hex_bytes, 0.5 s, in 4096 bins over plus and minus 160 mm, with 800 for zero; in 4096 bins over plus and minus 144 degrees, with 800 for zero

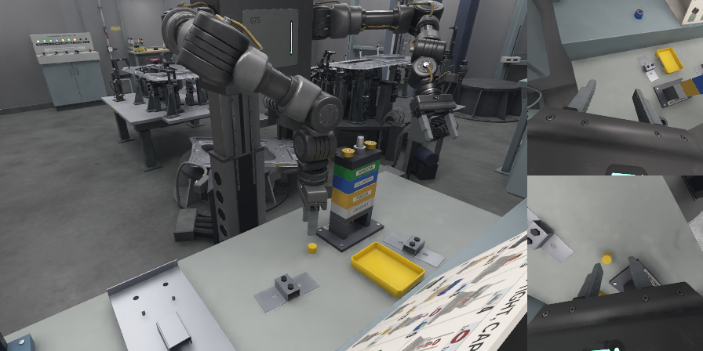R 103 457 643, -1 100 1, -8 -1 100, 46. L 499 311 854, 9 70 -71, -99 0 -13, 66. Base. Camera 528, -1 45 89, 100 2 0

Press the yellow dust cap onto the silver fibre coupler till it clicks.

78C7378D28058017F6944800800800800800800667800800800
